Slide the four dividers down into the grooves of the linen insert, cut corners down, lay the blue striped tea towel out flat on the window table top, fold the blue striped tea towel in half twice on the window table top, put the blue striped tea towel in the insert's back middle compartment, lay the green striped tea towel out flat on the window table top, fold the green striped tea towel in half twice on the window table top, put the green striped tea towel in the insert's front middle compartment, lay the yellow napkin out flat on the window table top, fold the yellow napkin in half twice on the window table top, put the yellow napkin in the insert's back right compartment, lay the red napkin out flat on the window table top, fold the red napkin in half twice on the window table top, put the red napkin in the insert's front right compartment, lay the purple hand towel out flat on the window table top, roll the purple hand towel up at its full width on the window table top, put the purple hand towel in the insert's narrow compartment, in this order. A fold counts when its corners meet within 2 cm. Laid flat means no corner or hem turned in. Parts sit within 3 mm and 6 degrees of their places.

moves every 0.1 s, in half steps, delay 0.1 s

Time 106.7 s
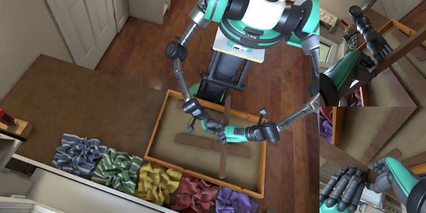C561 R601719339595501469499600500044t515518624i521577626m504577625r487577622l472572609e544692440 L600716330500600500595500468006t515465624i521443625m505444625r488445622l472446609e692656364

Lm500509496
Rt499533490m500490497r501495499
hold
Rt499525494i500485497m500492498r501497500
Rt500509499i500495500m500497500r500499500
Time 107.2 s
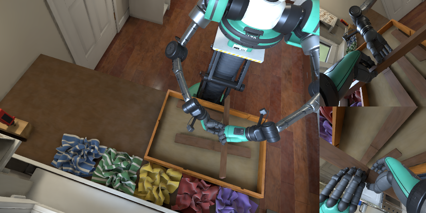C561 R601719339595501469499600500044t514518624i521577626m504577625r488577622l472572609e544692440 L600716330500600500595500468006t515465624i520443625m504444625r488446622l473446609e692656364

Rt501499500i500501500m501500500r499500500l500501500
Rt501499500i500501500m500501500r499501500l500502500
Rt500499500i500501500m500502500r500502500l500503500
Rt500498500i500502500m500502500r500503500l500503500
Rt500493500i500505500m500505500r500505500l500507500
Rt500490500i500511499m500510500r500510500l500515500
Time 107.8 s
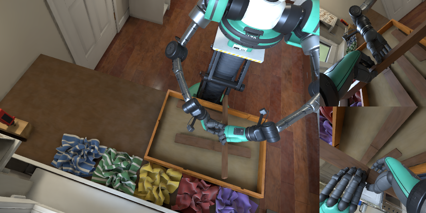C561 R601719339595501469499600500053t515513625i521582626m504581625r487581622l472577609e544692440 L600716330500600500595500468006t516464624i520443625m504444625r488446621l473446609e692656364

Rt500490500m500511500r500509500l500517498 Lt502471487i500517493r500504498
Rt500494500i500504500m500506500l501509498
Rt500498500m500501500l500502499
Rl500499500
Rm500499500
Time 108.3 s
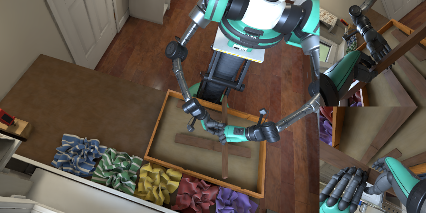C561 R601719339595501469499600500071t515504625i521589626m504590626r487590622l472592608e544692440 L600716330500600500595500468006t517465624i524443625m504445625r487447621l473446609e692656364

Rl500499501
R500500500l500500501
hold
Lt500471487
R497500503
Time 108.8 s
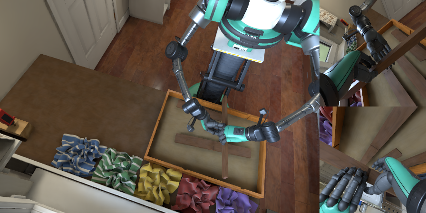C561 R601719339595501469499600500070t515504625i521589626m504590625r487590622l473590609e544692440 L600716330500600500595500468006t517465624i524443625m504445625r487447621l473446609e692656364

R478500510
R460498518
R448496521
R451498519
R470500512
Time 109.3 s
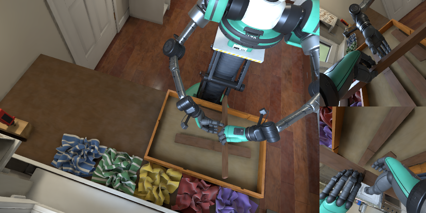C561 R593719343595501469499600500070t515504625i521589626m504590625r487590622l473590609e540692443 L600716330500600500595500468006t517465624i524443625m504445625r487447621l473446609e692656364

R489498503 L500498500
Lt499471487i496518492
hold
R499500502
R493498502501496504500 L504498499
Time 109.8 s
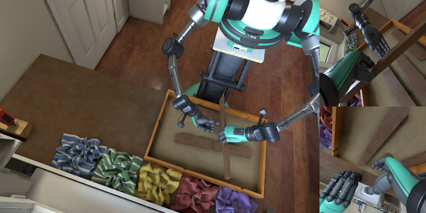C561 R590719343595501469499600500070t515504625i521589626m504590625r487590622l473590609e539691445 L600716330500600500595500468005t516464624i519442625m504445625r487448621l473446609e692656364

R487498502502494509500 L511498497
R481496501502490515500 L519500493
R476494504505486520500 L523502492e517494499
R470490502504482522500 L529500492
R466492503506480524500 L534500491t499472488m501509496
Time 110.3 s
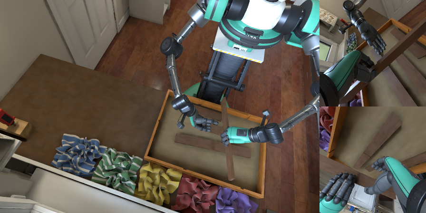C561 R586718344596513477487599502070t515504625i521589626m504590625r487590622l473590609e537688442 L604716329499600500595500468005t516464624i519442625m504445625r487448621l473446609e694656364

R468492501503478528500 L534498489
R473494501503478528500 L537502488
R480494498501478527500 L534502491
R485496496499478527500 L529502492
R489498495497476526500 L523500494
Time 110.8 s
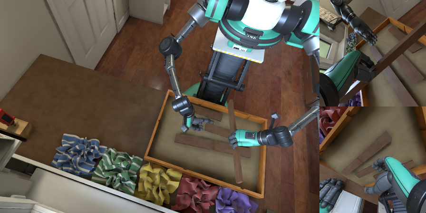C561 R579718345593536496464593499070t515504625i521589626m504590625r487590622l473590609e534681434 L613717326499600500595501468006t515464624i519442625m505445625r487448621l473446609e700656364

R491498493495476526500 L521500493
R496496491493476525500 L520502495
R501498490493476525500 L522502496
R503500490493476525500 L522502496
R502500492493476525500 L520500495
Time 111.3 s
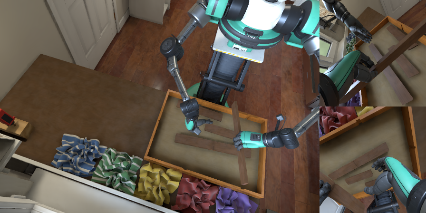C561 R577719343580558514444581483070t515504625i521589626m504590625r487590622l473590609e536675426 L619717324500600500595500468006t515464624i519442625m505445625r487448621l473446609e705657366

R500500492493478525500 L518500497t498472487i501519491m500509495r501502500
R500500492493478525500 L518500497
R503500490491476524500 L519502497
R505500491492476523500 L519502497
R503502490492476523500e506482485 L518502495e510492503
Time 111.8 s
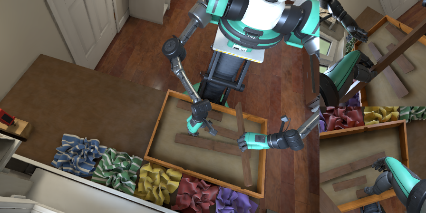C561 R576720342564573524434568467070t515504625i521589626m504590625r487590622l473590609e537672422 L623718323500600500595500468006t514464624i516443625m504445625r488447621l473446609e707657366

R504504493491476524500 L518500495
R507504491489476524500 L518500495
R510508493490476522500 L518504497
R511510491488474520500 L516504496
R515514492485474517500 L516502496
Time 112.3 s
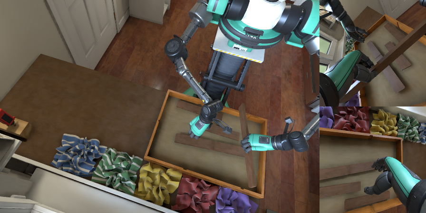C561 R577722340541587529432550447070t515504625i521589626m504590625r487590622l473590609e539669418 L628719322499600500595500468006t514464624i516443625m504445625r488447621l473446609e709656367

R517516492484474514500 L516502496
R519518493484474512500 L516502496
R521518491482472512500 L515504498i503520491r500503499
R522520490482472512500 L513504498
R523520492482472512500 L513504498i502519492
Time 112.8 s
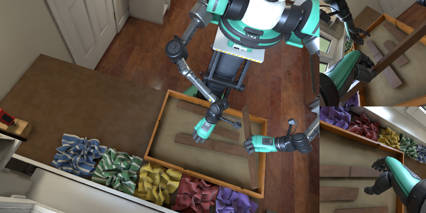C561 R581727337524594523442533425070t515504625i521589626m504590625r487590622l473590609e540670419 L632720321500600500595500468006t514465624i520443625m505445625r488447622l473446609e711656368

R523520492482474512500 L511502497i499515493r500505498
R523520492480474511500 L511502497i498513494l500501500
R523522494480472511500 L509502496
R523522494482472512500e496504505 L509504496
R523528492483474510500e501504502 L509504498t502470487r501506498
